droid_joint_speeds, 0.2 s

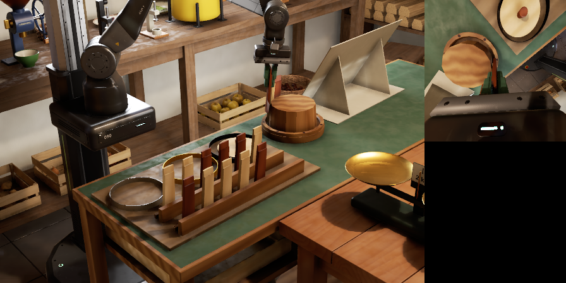R joints -50 44 72 0 69 88, 464 377 174, -5 -7 -100, -61 -79 9, 9. Torso joints 496. Base. Camera 1838 -976 936, -70 56 -45, 64 77 -4

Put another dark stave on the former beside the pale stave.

[-0.01, 0.14, 0.06, -0.04, -0.20, 0.03, 1.00, 0.000, 0.000, 0.000, 0.00]
